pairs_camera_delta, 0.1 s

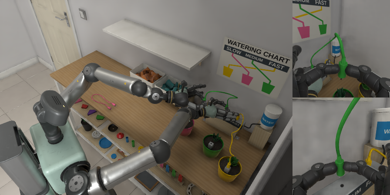R 458 53 1277, 97 -14 20, 24 64 -73, 7, tips 0 -15 129, 23 83 143, 0 10 131, -23 78 145. L 273 13 1060, 99 9 6, -1 68 -73, 7, tips 0 15 129, 23 -77 145, 0 -10 131, -23 -78 145. Base. Camera 1107, -3 -74 -68

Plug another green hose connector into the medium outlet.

R: position x=+1 y=+0 z=+2 rotation rx=+0.0 ry=+0.2 rz=+0.1 grip=-7 thumb thumb_x=+0 thumb_y=+10 thumb_z=-5 index index_x=+0 index_y=+0 index_z=+0 middle middle_x=+0 middle_y=-17 middle_z=-11 ring ring_x=+0 ring_y=+0 ring_z=+0 | L: position x=+0 y=+1 z=+0 rotation rx=+0.1 ry=+0.1 rz=-0.1 grip=-7 thumb thumb_x=+0 thumb_y=-10 thumb_z=-4 index index_x=+0 index_y=+0 index_z=+0 middle middle_x=+0 middle_y=+18 middle_z=-14 ring ring_x=+0 ring_y=+0 ring_z=+0 | base forward=+0 left=+0 turn_left=+0.0
